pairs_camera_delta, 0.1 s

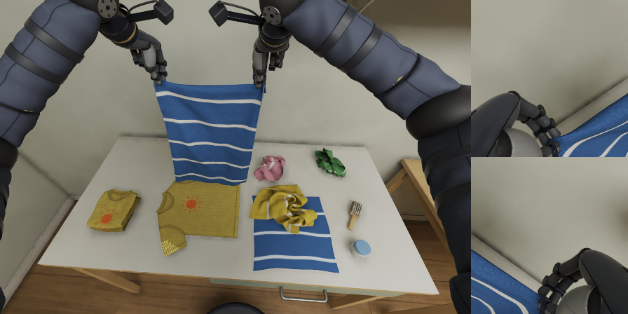R 62 -189 517, 0 66 75, 5 -75 66, 0, tips 18 43 122, 23 58 125, 5 55 124, -10 43 56, -22 42 51. L -201 -200 526, 0 66 75, -5 75 -66, 0, tips 16 -44 122, 23 -59 125, 6 -57 123, -10 -43 56, -22 -42 51. Base. Head 0 49. Camera 804, 0 -66 -75

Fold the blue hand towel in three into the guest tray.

R: position x=+0 y=+0 z=-1 thumb thumb_x=+0 thumb_y=+17 thumb_z=-7 index index_x=-2 index_y=-12 index_z=-4 middle middle_x=+0 middle_y=-9 middle_z=-5 ring ring_x=+0 ring_y=+0 ring_z=+0 little little_x=+1 little_y=-1 little_z=+1 | L: position x=+0 y=+0 z=-1 grip=+1 thumb thumb_x=+1 thumb_y=-17 thumb_z=-8 index index_x=-2 index_y=+11 index_z=-4 middle middle_x=+0 middle_y=+8 middle_z=-4 ring ring_x=+0 ring_y=+0 ring_z=+0 little little_x=+1 little_y=+1 little_z=+1 | base forward=+0 left=+0 turn_left=+0.0
